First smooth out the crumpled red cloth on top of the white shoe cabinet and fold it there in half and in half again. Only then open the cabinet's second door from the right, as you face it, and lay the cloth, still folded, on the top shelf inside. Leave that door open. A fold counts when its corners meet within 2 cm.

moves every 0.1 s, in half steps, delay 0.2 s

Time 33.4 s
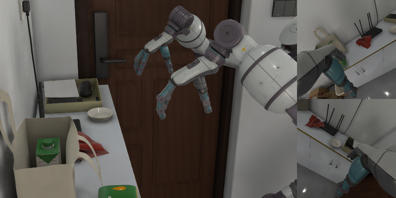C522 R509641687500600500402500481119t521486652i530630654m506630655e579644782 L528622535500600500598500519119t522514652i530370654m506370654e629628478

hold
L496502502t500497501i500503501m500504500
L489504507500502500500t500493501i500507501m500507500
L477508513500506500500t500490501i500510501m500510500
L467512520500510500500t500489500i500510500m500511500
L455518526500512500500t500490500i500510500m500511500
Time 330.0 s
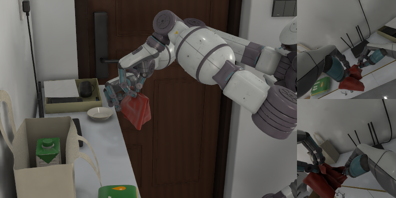C522 R476644595517547413402500481000t522549654i525566656m509555579e554612744 L488625580500600500598500522000t523452651i532435654m505443652e589612511

R495492506
R499496502
hold
hold
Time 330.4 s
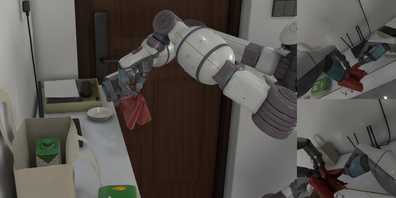C522 R475641597517547413402500481000t522549654i525566656m509556578e554614746 L488625581500600500598500522000t523452651i532435654m505443652e589612511

hold
hold
R500500497
hold
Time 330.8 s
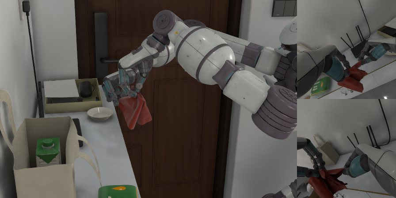C522 R475641598517547413402500481000t522549654i525566656m509556578e554614746 L488625581500600500598500522000t523452651i532435654m505443652e589612511

hold
hold
hold
hold
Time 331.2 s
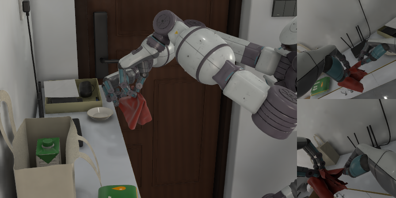C522 R475641597517547413402500481000t522549654i525566656m509556578e554614746 L488625580500600500598500522000t523452651i532435654m505443652e589612511

hold
hold
Lt502474489m502507496
Lt502477491i497513495m502508495
Lt499497501i497492503m502512484
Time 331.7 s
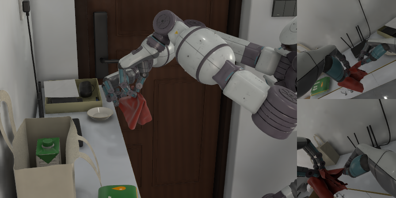C522 R475641597517547413402500481000t522549654i525566656m509556578e554614746 L488625580500600500598500522000t523452651i532435654m505443652e589612511

Lt498527505i496464505m502514463
Lt498551503i495448501m502508447
Lt498551500i493454498m501496459
Lt499537496i493471495
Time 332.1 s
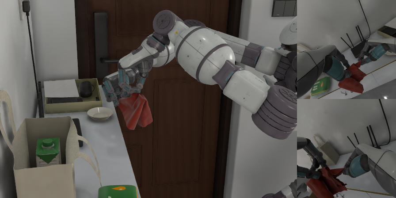C522 R475641597517547413402500481000t522549654i525566656m509556578e554614746 L488625580500600500598500522010t523464655i529413659m508456626e589612511

Lt499519496i495485496
Lm500497496
Lt500504499
hold
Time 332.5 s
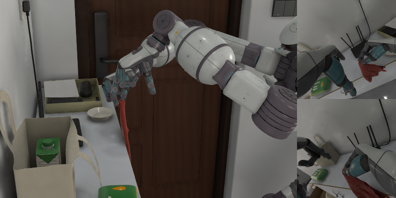C522 R475641597517547413402500481000t522549654i525566656m509556578e554614746 L488625581500600500598500522081t521511653i522373654m508448596e589612511

Lt501500500i500503501
R503494500502500501500 L503500492502500501500t500496501i500510502
R506486499506502502500e508464496 L509500482503500502500t500492502i500513502
R510470497514504505500 L521500463506500505500t500490501i500513500
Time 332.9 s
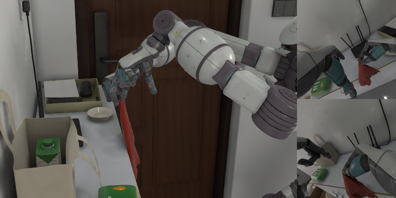C522 R475641597517547413402500481000t522549654i525566656m509556578e554614746 L488625580500600500598500522084t522514652i521372653m508446593e589612511

R515456497521508509500 L531498443508500509500t500489501i500510500e547518446
R518442496526510512500e521424486 L539498427511500511500t500491500i500510500e566522427
R521432496530512513500e514448485 L545502419516498512500i500510500e580532423
R518432493531514512500e505466481 L546510424517494513500t500497498i500511500e583540425
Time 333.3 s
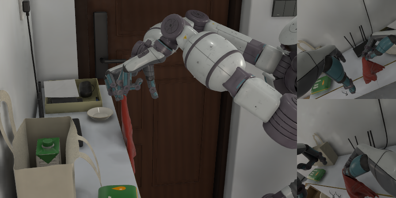C522 R476636597512555417401498484000t522549654i525566656m509556578e557602744 L491625573496600503598503522066t522504654i522388655m508446593e596615503

R513436490531516512500e498472470 L543514435520490513500t500495499i500511500e580542433
R509440485530518510500e495470461 L538518448523486513500t500492500i500511500e578540444
R510444480530520510500e494466449 L538524461525482514500t500490500i501511500
R510442477529522512500e492462438 L537528468526478515500t500489500i500505500
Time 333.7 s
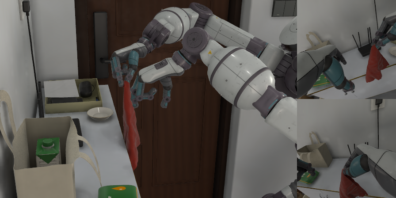C522 R480621597496574433401490495000t521549654i525566656m509556578e558593740 L502627557484597517595511528050t522495653i522403655m508446593e613623487

R508444476529522512500e491464433 L538528471529478515500t500488500i501505500
R507448475528522509500e492466425 L537528475529478515500t500489500i500504500
R505452474527524508500e494466419 L534530479527478514500t500489500
R502458474527526508500e491474414 L531528486525478514500t500501500
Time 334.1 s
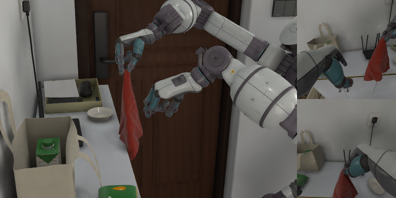C522 R481609593480585451402481508000t521549654i525566656m509556578e557586728 L510632551468589532588515546032t522481653i522411655m508446593e630631478

R502466474528526506500e485488408 L526524495525478514500t500493499i501510498m500500498
R501476473528528504500e482502400 L521522506525478514500t500499500i500501500m500499500
R496486472524530501500e482508393 L516522515523478513500t500495500i500498500m500500501
R492492471524532501500e492500390 L514520518523478513500t500497500i500499500m500500501
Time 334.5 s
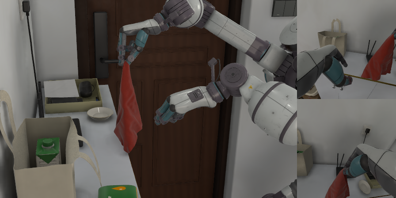C522 R481600589468591473406473521000t521549654i525566656m509556578e555581710 L516637549453578542577514562022t521474653i523418654m508446592e643637472

R492494471524532501500 L514518521521478512500t501488498i502511498m500500497
R496490469524532501500 L514518521521478512500t500499500i500499500m500500499
R496490469524532501500 L516518522523478513500t500501501i499495501m500500501
R494494472524530501500 L514518521521480512500t499504501
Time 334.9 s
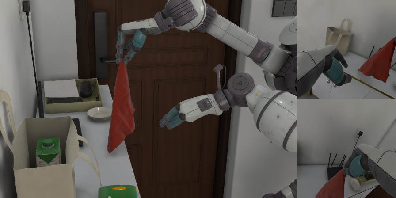C522 R480598584464593497413467538000t521549654i525566656m509556578e554580688 L518641553438565544564509576013t522467652i524421653m508446591e647641472

R494496475522526502500 L511516519518482509500
R493496482516520499500e514512420 L506512515514486508500
R496498489510514500500e504520445 L504506511509490505500
R498500496e499514472 L502504507504496501500
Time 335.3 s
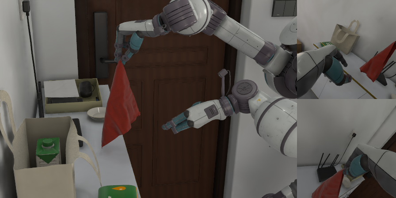C522 R479595579464591519423460549000t521549654i525566656m509556578e559577664 L520644557427552543552502585020t521470653i523414655m508446593e645645472

R501502498503502502500
R500502500 L502500501500500500500
hold
hold
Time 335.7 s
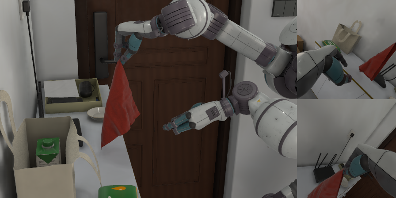C522 R478595579465591524425458552000t521549654i525566656m509556578e560580657 L521644558425550543549500587020t521470653i523414655m508446593e643647473

hold
R500500500
hold
hold
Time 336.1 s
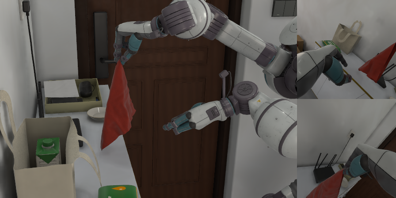C522 R478595578465590524426457551000t521549654i525566656m509556578e560580657 L521644558425550543549500587020t521470653i523414655m508446593e643647473

hold
hold
hold
hold
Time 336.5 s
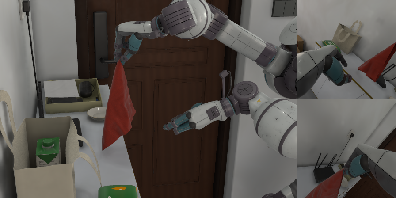C522 R478595578465590524426457551000t521549654i525566656m509556578e560580657 L521644558425550543549500587020t521470653i523414655m508446593e643647473

hold
hold
hold
hold
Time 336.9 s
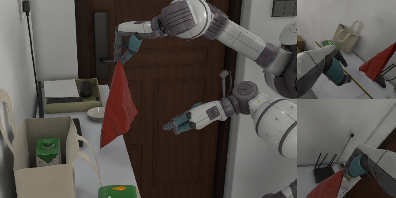C522 R478595578465590524426457551000t521549654i525566656m509556578e560580657 L521644558425550543549500587020t521470653i523414655m508446593e643647473

hold
hold
hold
hold
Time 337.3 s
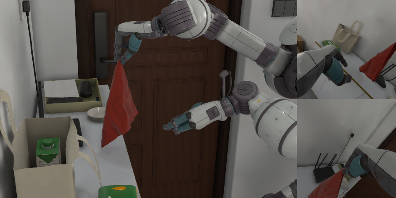C522 R478595578465590524426457551000t521549654i525566656m509556578e560580657 L521644558425550543549500587020t521470653i523414655m508446593e643647473

hold
hold
hold
hold
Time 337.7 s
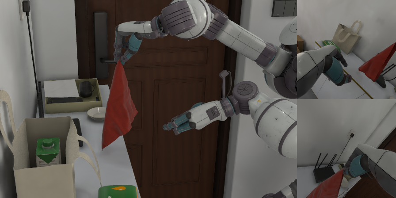C522 R478595578465590524426457551000t521549654i525566656m509556578e560580657 L521644558425550543549500587020t521470653i523414655m508446593e643647473

hold
hold
hold
hold
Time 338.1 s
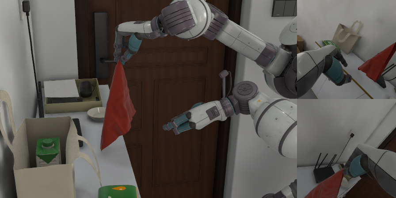C522 R478595578465590524426457551000t521549654i525566656m509556578e560580657 L521644558425550543549500587020t521470653i523414655m508446593e643647473

hold
hold
hold
hold
hold
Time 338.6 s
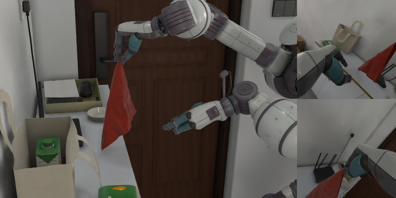C522 R478595578465590524426457551000t521549654i525566656m509556578e560580657 L521644558425550543549500587020t521470653i523414655m508446593e643647473

hold
hold
hold
hold
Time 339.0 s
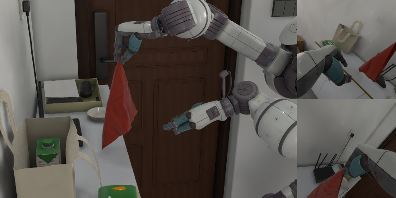C522 R478595578465590524426457551000t521549654i525566656m509556578e560580657 L521644558425550543549500587020t521470653i523414655m508446593e643647473

hold
hold
hold
hold
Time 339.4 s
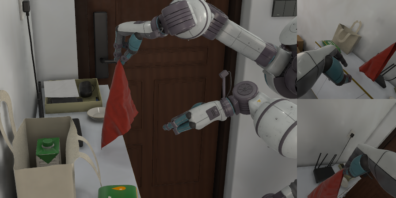C522 R478595578465590524426457551000t521549654i525566656m509556578e560580657 L521644558425550543549500587020t521470653i523414655m508446593e643647473

hold
hold
hold
hold
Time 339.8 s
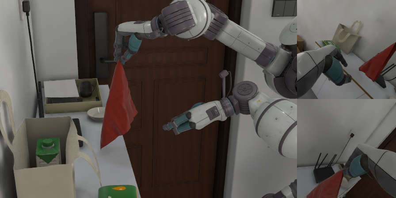C522 R478595578465590524426457551000t521549654i525566656m509556578e560580657 L521644558425550543549500587020t521470653i523414655m508446593e643647473

hold
hold
hold
hold
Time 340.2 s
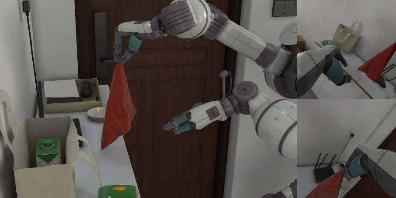C522 R478595578465590524426457551000t521549654i525566656m509556578e560580657 L521644558425550543549500587020t521470653i523414655m508446593e643647473

hold
hold
hold
hold
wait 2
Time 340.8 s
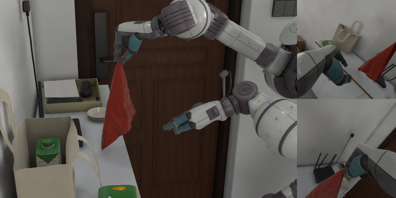C522 R478595578465590524426457551000t521549654i525566656m509556578e560580657 L521644558425550543549500587020t521470653i523414655m508446593e643647473

hold
hold
hold
hold
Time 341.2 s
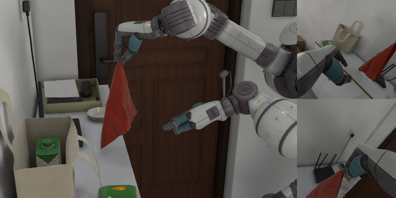C522 R478595578465590524426457551000t521549654i525566656m509556578e560580657 L521644558425550543549500587020t521470653i523414655m508446593e643647473

hold
hold
R500500500500502500500 L498500506499496502500t500499500i500501500
R502500501500506500500 L495498514498494503500t500495500i500504500
R500502503501512498500 L492500524496490505500t500495499i500505499m500500499
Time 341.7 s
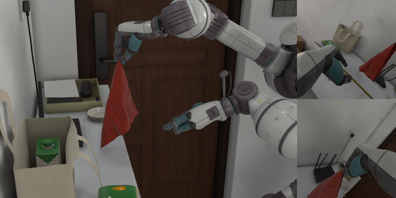C522 R478595578465590524426457551000t521549654i525566656m509556578e560580657 L521644558425550543549500587020t521470653i523414655m508446593e643647473

R502502504501518498500 L488500531495484506500t501485497i502514497m500500497e432504526
R503500502500520500500 L484498541491480508500t500499500i500502500m500500501e409502539
R505500504500522500500e527486455 L482496547490476510500t501495499i501505499m500500499
R504502505500526500500e541476443 L482498549491474511500t499506502i499495502m500500502
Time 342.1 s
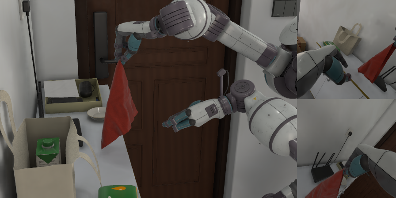C522 R479595579468591527430458557000t521549654i525566656m509556578e561581652 L519644563420548535542504591010t522463652i523420654m509446592e633648476

R505498504500526500500e544480440 L482496549491474511500
R506498502500524500500e542488439 L483496548491476511500i499496501m500500501
R505498504502522501500e541496438 L482498549491476508500e408496570
R503500502502516501500e529502449 L487498540494482505500e433462554
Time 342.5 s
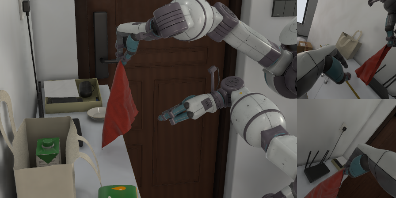C522 R480596580473591532441458569000t521549654i525566656m509556578e568578641 L515643572412543517525512596010t521464653i523420655m509446593e611649488

R503498502500510500500 L492498524496488505500e462426529
R503500502500508500500e511508476 L495498516498492503500e481400518
R502500501500508500500e514508475 L497498518497494500500e483380522
R503498500500506500500e512506474 L496498512497494500500e488370529
